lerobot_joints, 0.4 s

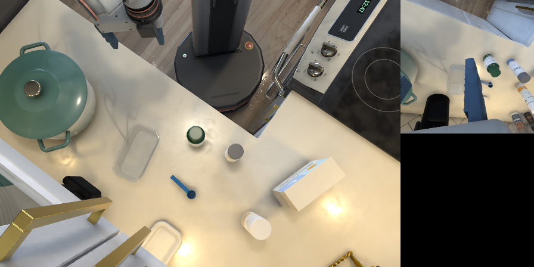R joints 24 94 123 -71 103 -138, 286 -251 281, 6 8 -99, 12 99 9, 96. Torso joints 867. Camera 617 -210 936, -15 3 -99, 16 99 0
{"j1.pos": 24.4, "j2.pos": 93.6, "j3.pos": 122.6, "j4.pos": -71.4, "j5.pos": 102.9, "j6.pos": -137.9, "grip.pos": 100, "t1.pos": 866.8}

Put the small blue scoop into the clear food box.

{"j1.pos": 28.6, "j2.pos": 76.6, "j3.pos": 117.0, "j4.pos": -81.7, "j5.pos": 100.2, "j6.pos": -119.0, "grip.pos": 100, "t1.pos": 866.5}
